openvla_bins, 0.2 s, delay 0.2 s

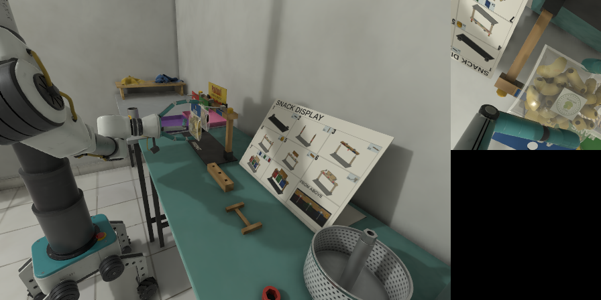R -98 -98 789, 89 -10 44, -44 -41 80, 131, tips 0 53 155, 69 40 199, -72 41 199. Base. Camera 441, 4 -89 -45

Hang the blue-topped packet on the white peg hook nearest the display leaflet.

128 128 128 128 128 128 169 128 128 128 128 128 128 128 128 128 128 128 128
